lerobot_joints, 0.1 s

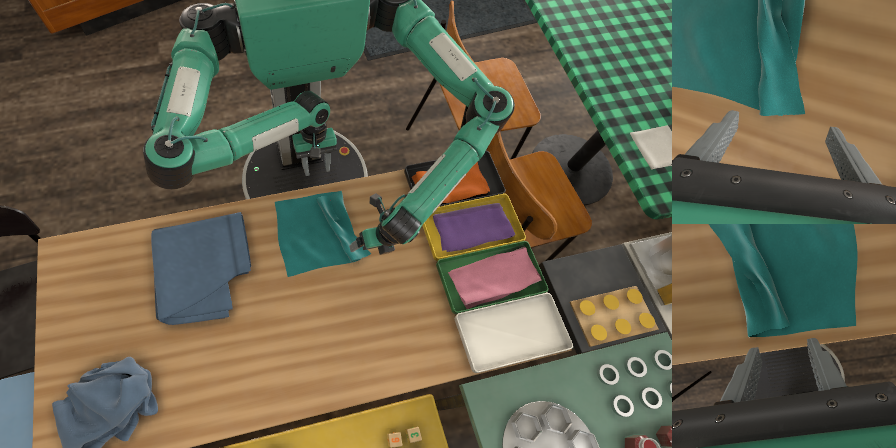R joints 96 20 -104 134 -108 84 116, 382 -35 164, 25 0 -97, 0 -100 0, 50. L joints 84 24 -98 80 -76 75 -126, 620 60 101, -20 -22 -96, -4 98 -21, 94. Torso joints 656. Base. Camera 1044 -191 1293, -39 13 -91, 25 97 3
{"right_j1.pos": 95.7, "right_j2.pos": 20.5, "right_j3.pos": -104.4, "right_j4.pos": 134.1, "right_j5.pos": -108.4, "right_j6.pos": 83.8, "right_j7.pos": 116.0, "right_grip.pos": 45, "left_j1.pos": 84.3, "left_j2.pos": 24.5, "left_j3.pos": -98.2, "left_j4.pos": 80.3, "left_j5.pos": -76.5, "left_j6.pos": 75.0, "left_j7.pos": -126.3, "left_grip.pos": 85, "t1.pos": 656.4, "forward.pos": 0.0, "left.pos": 0.0, "turn_left.pos": 0.0}

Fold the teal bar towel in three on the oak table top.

{"right_j1.pos": 95.7, "right_j2.pos": 20.5, "right_j3.pos": -104.4, "right_j4.pos": 134.1, "right_j5.pos": -108.5, "right_j6.pos": 83.8, "right_j7.pos": 116.0, "right_grip.pos": 45, "left_j1.pos": 80.3, "left_j2.pos": 29.5, "left_j3.pos": -94.7, "left_j4.pos": 81.2, "left_j5.pos": -74.0, "left_j6.pos": 70.7, "left_j7.pos": -133.7, "left_grip.pos": 79, "t1.pos": 656.3, "forward.pos": 0.0, "left.pos": -0.1, "turn_left.pos": 0.0}
